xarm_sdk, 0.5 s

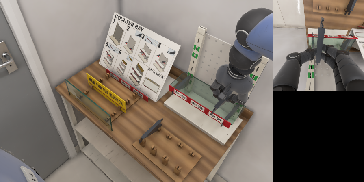R 772 -200 288, 31 6 -95, 3 100 7, 0, tips 0 -10 176, 15 9 178, -15 10 177. Camera 152 -312 934, 50 43 -75, 65 -76 0
arm.set_servo_cartesian([772.2, -200.2, 288.3, 175.7, 17.9, 176.8])
arm.set_gripper_position(0)
arm.move_thumb(0.0, -10.1, 175.6)
arm.move_index(15.2, 9.3, 178.0)
arm.move_middle(-15.2, 9.6, 177.4)

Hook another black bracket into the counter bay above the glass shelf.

arm.set_servo_cartesian([829.8, -228.7, 302.7, 175.6, 18.5, 176.9])
arm.move_thumb(0.0, 8.7, 166.3)
arm.move_index(15.2, -7.1, 170.5)
arm.move_middle(-15.2, -4.1, 171.2)
